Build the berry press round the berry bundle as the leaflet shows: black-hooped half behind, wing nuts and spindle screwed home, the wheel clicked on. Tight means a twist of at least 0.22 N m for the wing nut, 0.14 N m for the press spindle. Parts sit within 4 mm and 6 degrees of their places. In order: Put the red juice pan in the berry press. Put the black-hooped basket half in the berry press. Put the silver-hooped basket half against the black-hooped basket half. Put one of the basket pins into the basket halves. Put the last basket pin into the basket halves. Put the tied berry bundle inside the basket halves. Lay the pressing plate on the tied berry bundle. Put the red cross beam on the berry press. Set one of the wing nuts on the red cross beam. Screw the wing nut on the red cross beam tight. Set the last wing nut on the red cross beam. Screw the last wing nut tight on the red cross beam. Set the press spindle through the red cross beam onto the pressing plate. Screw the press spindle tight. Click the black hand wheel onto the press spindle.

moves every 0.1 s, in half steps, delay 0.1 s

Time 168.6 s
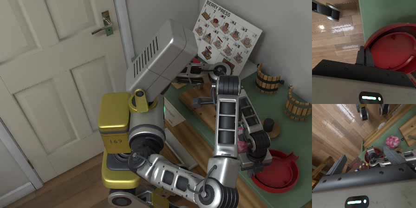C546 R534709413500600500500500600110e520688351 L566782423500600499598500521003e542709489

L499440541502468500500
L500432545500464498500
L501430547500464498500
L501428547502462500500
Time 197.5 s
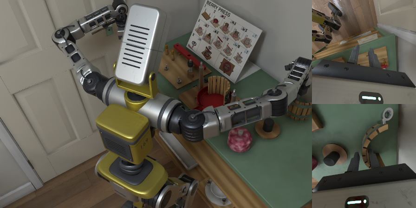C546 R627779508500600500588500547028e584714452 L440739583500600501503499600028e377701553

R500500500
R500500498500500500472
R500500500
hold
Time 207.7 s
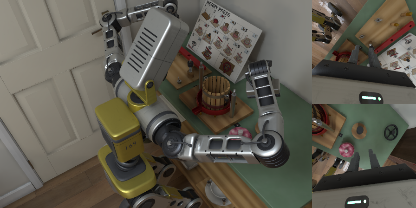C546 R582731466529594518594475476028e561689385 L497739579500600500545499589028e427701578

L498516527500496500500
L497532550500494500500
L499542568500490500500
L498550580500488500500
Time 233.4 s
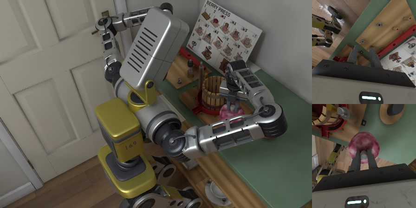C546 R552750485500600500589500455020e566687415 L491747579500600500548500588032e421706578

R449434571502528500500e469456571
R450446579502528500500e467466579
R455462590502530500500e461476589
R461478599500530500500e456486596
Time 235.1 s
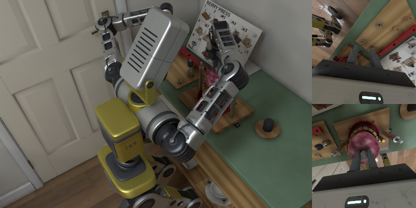C546 R545743532500600500553500415020e547687459 L491746579500600500548500588032e421706578

R500508500498502500500
R502520500
R500530500
R500538500
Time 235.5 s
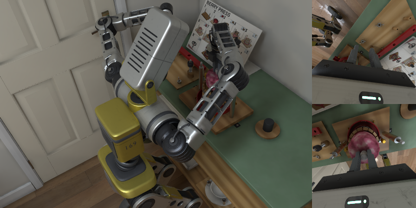C546 R545747532500600499552500415020e548689460 L491746579500600500548500588032e421706578

R500556498
R500570498
R500576500
R500572500
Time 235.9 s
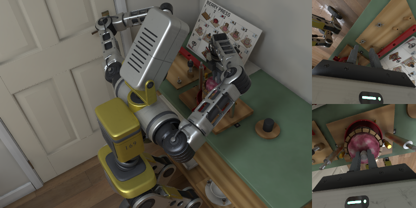C546 R545762532500600499552500415020e550695461 L491746579500600500548500588032e421706578

R498556500
R500538500
R500524500
R500516500
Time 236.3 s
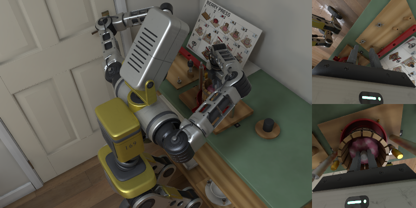C546 R545772532500600499552500415020e551700462 L491746579500600500548500588032e421706578

R500508500
hold
hold
R500500500500500500522
hold
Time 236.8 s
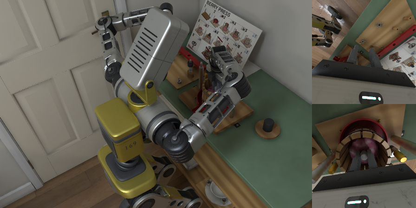C546 R545773532500600499552500415020e551701462 L491746579500600500548500588032e421706578

hold
hold
hold
hold
R500484500
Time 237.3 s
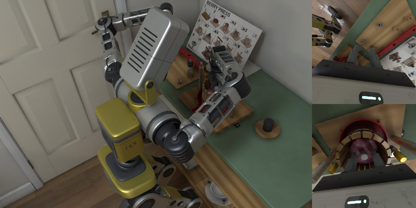C546 R545773532500600499552500415042e551701462 L491746579500600500548500588032e421706578

R500462500500498500522
R500432500500496500500
R503414497500490500500
R526420478500480500500
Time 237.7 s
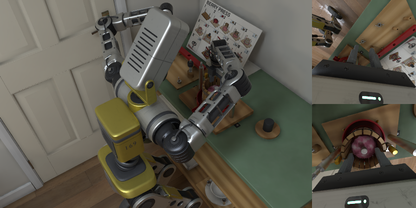C546 R545760532500600500556500417064e550695460 L491746579500600500548500588032e421706578

R552440457500472500500e524468453
R573468442500470500500e536480441
R581490434500470500500e543494435
R585500431500472500500
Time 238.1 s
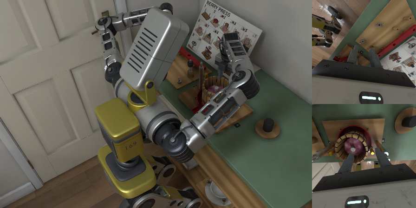C546 R559752520500600500572500431064e557690448 L491746579500600500548500588032e421706578

R587502431500472500500
R587504431498472500500
R585512431500470500500
R579526435500470500500
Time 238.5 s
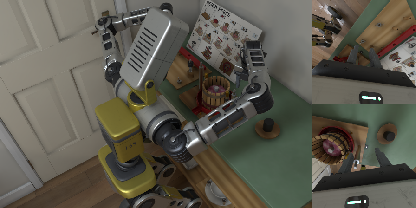C546 R577753505500600500585500448064e565693434 L491746579500600500548500588032e421706578

R576542437500470500500
R569558445500472500500
R563570451500474498500
R550570460500478498500
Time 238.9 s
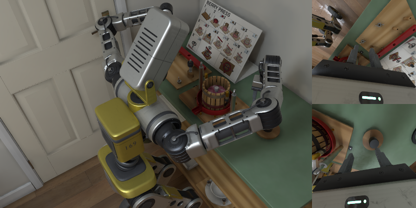C546 R592765493500600500594500467064e570701425 L491746579500600500548500588032e421706578

R538562469500482500500
R523546482500490500500
R509530494
R502514500
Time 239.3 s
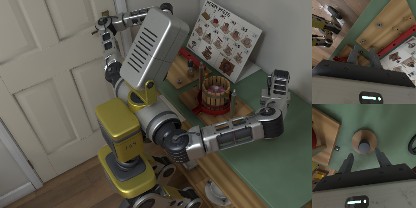C546 R598775488500600500597500475064e571706423 L491746579500600500548500588032e421706578

R500506500
hold
hold
R500500500500498500500
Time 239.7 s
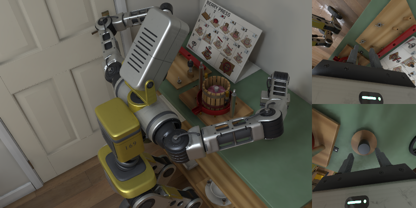C546 R598776488500600500597500475064e571707423 L491746579500600500548500588032e421706578

hold
R500500500500500500500
hold
R500502500
R500510500e498496502
R500524500
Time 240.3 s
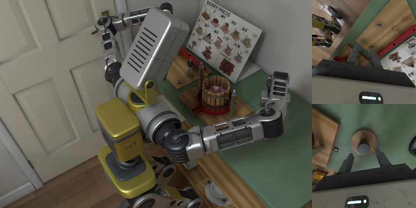C546 R598777488500600500597500475064e571707423 L491746579500600500548500588032e421706578

R500538500
R500550498
R500548500
R500538500
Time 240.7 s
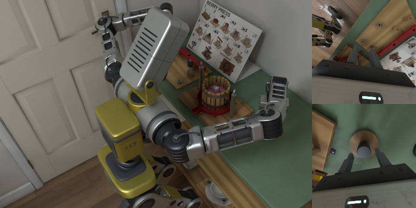C546 R598785488500600500597500475064e571711424 L491746579500600500548500588032e421706578

R500528500
R500520500
hold
R500502500
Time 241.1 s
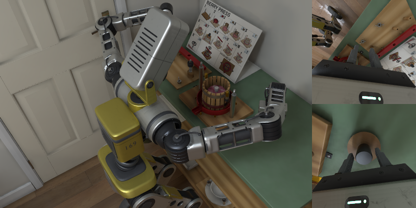C546 R598791488500600500597500475064e571713425 L491746579500600500548500588032e421706578

R500500500500500500460
R500500500500500500460
R500500500500500500460
R500500500500500500490
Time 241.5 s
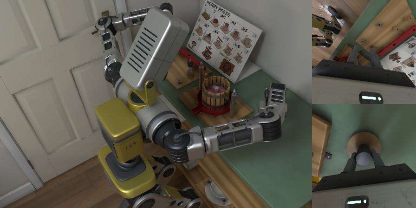C546 R598791488500600500597500475043e571713425 L491746579500600500548500588032e421706578

R500500500500500500490
R500500500500500500490
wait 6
R500484500
R500466500
R500442502
R500432500
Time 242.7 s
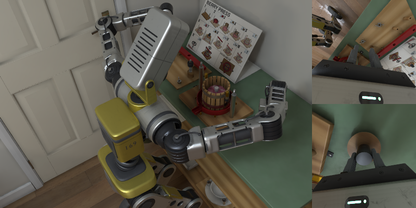C546 R598785488500600500597500475043e571710424 L491746579500600500548500588032e421706578

R500442500
R500464500
R500484500
R500494500
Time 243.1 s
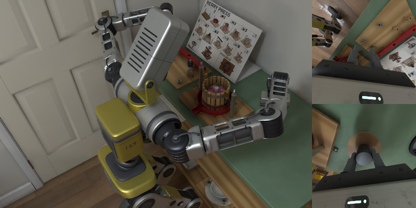C546 R598776488500600500597500475043e571706423 L491746579500600500548500588032e421706578

hold
hold
R496484509500496500500
R493466522500490500500
R489440542500482500500
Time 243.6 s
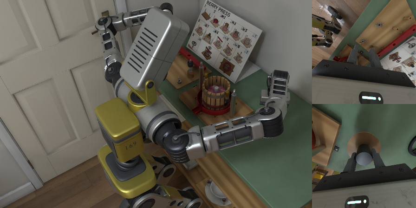C546 R597773490500600500598500479043e571705425 L491746579500600500548500588032e421706578

R486420555500476500500
R481412562500472500500
R474414565500470500500
R459430571500468500500
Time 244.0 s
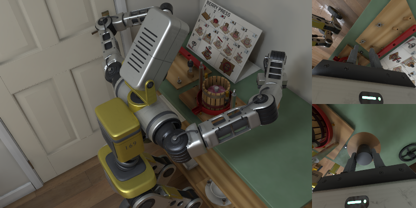C546 R593755503500600500600500499043e566699436 L491746579500600500548500588032e421706578

R441448575500468498500
R425472575500468498500
R414488571502470500500
R405498561500470500500e469490542
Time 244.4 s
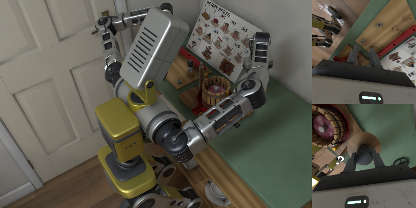C546 R578748519500600500597500522043e559697450 L491746579500600500548500588032e421706578

R399498552500470500500e470486538
R395498543500470500500
R397500534500472502500
R407508525500476502500
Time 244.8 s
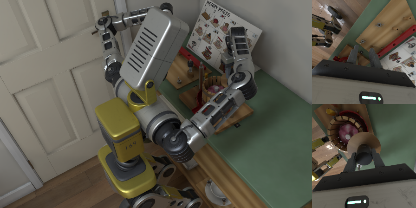C546 R556748528500600500590500543043e553694457 L491746579500600500548500588032e421706578

R422516520500480500500
R451522511500486500500
R480522503
R498514500
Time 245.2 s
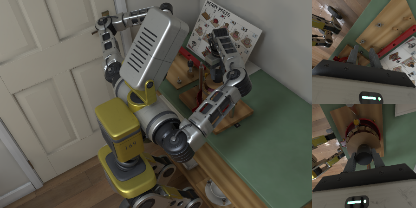C546 R545753531500600500585500553043e551695460 L491746579500600500548500588032e421706578

hold
R500500500
hold
hold
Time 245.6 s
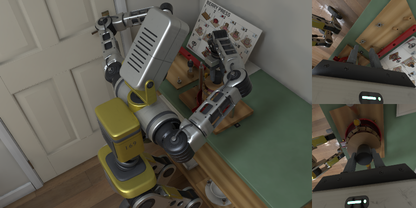C546 R545753531500600500585500552043e551696460 L491746579500600500548500588032e421706578

hold
R496506501
R494514501502498502500
R496522499
R500526498
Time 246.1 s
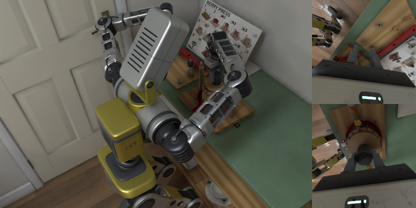C546 R544756531500600501585500553043e552697459 L491746579500600500548500588032e421706578

R500530500
R500534500
R500532500
R500524500
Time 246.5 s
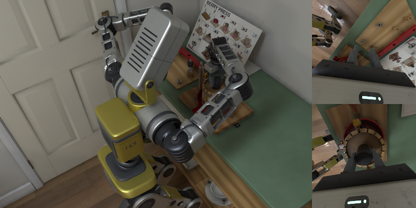C546 R544764531500600501585500553043e553701460 L491746579500600500548500588032e421706578

R500516500
R500514500
hold
hold
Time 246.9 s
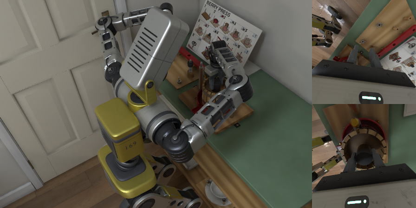C546 R544766531500600501585500553043e553702460 L491746579500600500548500588032e421706578

R500504498500500500500
hold
R500504498500500500515
hold
R500504500
hold
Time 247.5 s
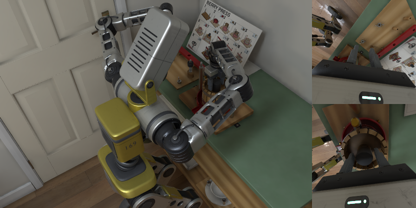C546 R544767531500600501585500553058e553702460 L491746579500600500548500588032e421706578

hold
hold
R500484500 L507508513500504500520
R500466498 L516520527500508500500
R505442485500504500500 L531536546500516500500
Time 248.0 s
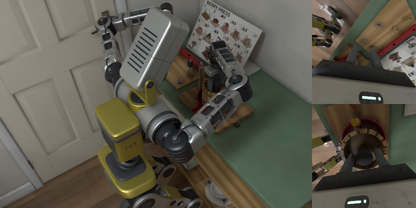C546 R544764531500600501585500553058e553700460 L492748581500600500549500587052e422706578

R507428468500508500500 L543546564500524500500
R515430441500516500500 L552552574500528500500
R519442420498520500500e530450423 L553554580500528500500
R520450409498522500500 L551556581502530498500
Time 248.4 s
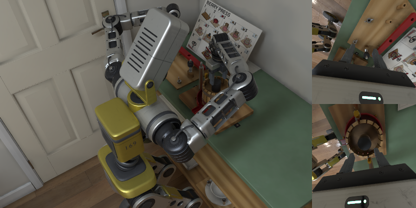C546 R546751522500600501589499546058e558691448 L502758595499600499564501577052e434706580

R520456407498524500500 L551556579502530498500
R521466405500524502500 L553556578502528500500
R523476402500524502500 L552556576502528500500
R522486400498524500500 L543556564502524500500
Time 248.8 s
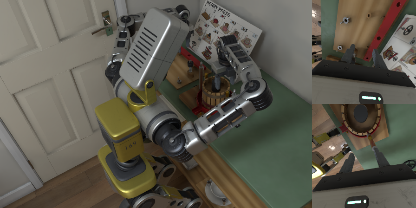C546 R551742502500600502595500530058e563685427 L513770612499600499578501562052e451710580

R522494399498524500500 L532552548502518498500
R523502396498524500500e505500398 L519540529502512498500
R523506396498524500500 L509526512
R524514398498524500500 L503514503
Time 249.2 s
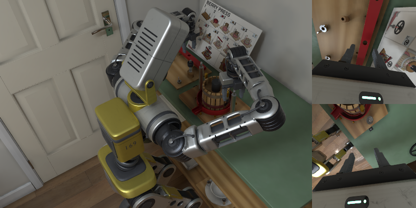C546 R555741480500600501599499513058e565685405 L519780621500600500585500552052e461715578

R524528400498524500500
R522542407498524500500 L500502500
R517554414498524500500
R516562418498522500500
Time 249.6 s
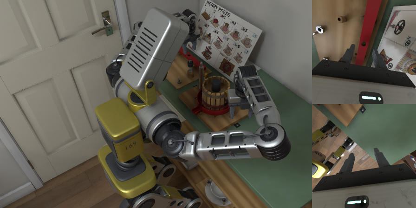C546 R560748459500600501600500495058e563694385 L519781621500600500585500552052e461716578

R517564420500522500500e476548421
R513558431500520500500e475542434
R510548444500516500500e476536450
R508532461498510500500
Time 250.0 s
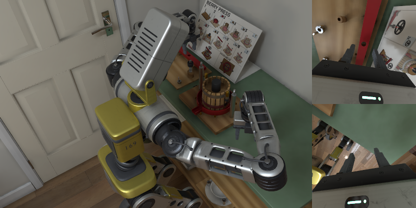C546 R563761444500600501598500479058e558703370 L519781621500600500585500552052e461716578

R505518476498506500500
R502508489
R500502498500502500500
R500500500
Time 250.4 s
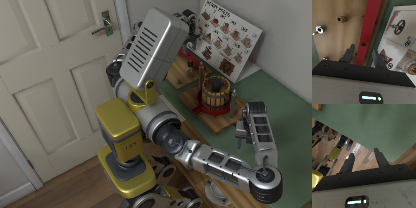C546 R564764439500600500597500475058e556705367 L519781621500600500585500552052e461716578

hold
L500502500
L498516502
L497532503
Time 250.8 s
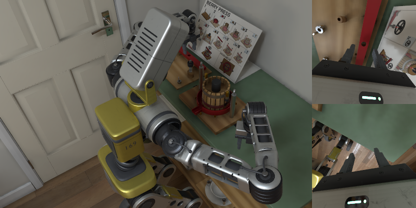C546 R564764439500600500597500475058e556705367 L519782621500600500585500552052e462716578

L497546503
L498550502
L498540502
L500526502
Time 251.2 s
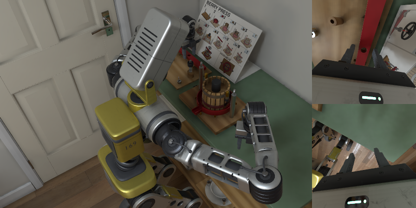C546 R564764439500600500597500475058e556705367 L518792621500600500585500552052e463721578

L500514500
hold
hold
L500500500500500502460
